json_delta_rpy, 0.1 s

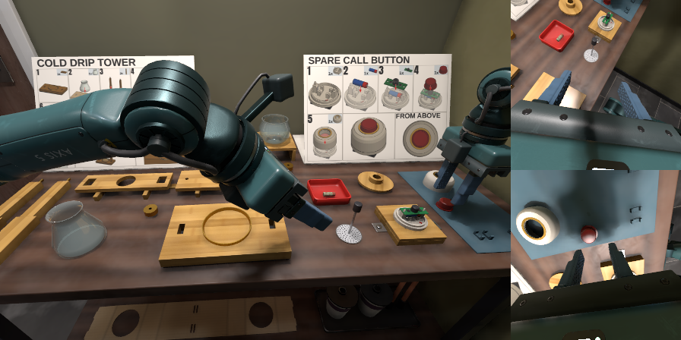R 481 -422 56, 0 0 -100, -100 0 0, 41. L 363 -80 148, 25 -66 -71, -94 -34 0, 78. Base. Camera 118 -4 363, 83 -4 -56, -4 -100 0

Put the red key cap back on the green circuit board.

{"right": {"position": {"x": 1.7, "y": -4.8, "z": -5.8}, "grip": 0.35}}
